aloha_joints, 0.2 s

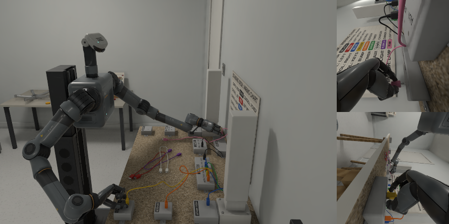R joints -45 28 25 89 -49 78 7, 282 -442 54, 88 11 -47, 4 95 30, 11, tips 17 27 123, 25 66 125, 6 44 75, -13 40 66. L joints 35 26 -28 41 -25 24 4, 795 242 73, 88 9 -46, -27 91 -33, 1, tips 17 -34 123, 24 -58 125, 6 -45 63, -14 -43 56. Torso joints 646. Base. Camera 497 -1399 808, -3 94 -34, 100 3 0
[0.616, 0.454, -0.497, 0.720, -0.436, 0.427, 0.071, 0.01, 0.017, -0.034, 0.123, 0.024, -0.058, 0.125, 0.006, -0.045, 0.063, -0.014, -0.043, 0.056, -0.780, 0.487, 0.432, 1.552, -0.860, 1.359, 0.125, 0.12, 0.017, 0.027, 0.123, 0.025, 0.066, 0.125, 0.006, 0.044, 0.075, -0.013, 0.040, 0.066, 0.646, 0.000, 0.000, 0.000]

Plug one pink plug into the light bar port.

[0.627, 0.448, -0.502, 0.696, -0.432, 0.435, 0.074, 0.00, 0.021, -0.052, 0.116, 0.023, -0.039, 0.116, 0.006, -0.045, 0.063, -0.013, -0.043, 0.056, -0.779, 0.487, 0.432, 1.552, -0.860, 1.359, 0.125, 0.12, 0.017, 0.027, 0.123, 0.025, 0.066, 0.125, 0.006, 0.044, 0.075, -0.013, 0.041, 0.066, 0.646, 0.000, 0.000, 0.000]
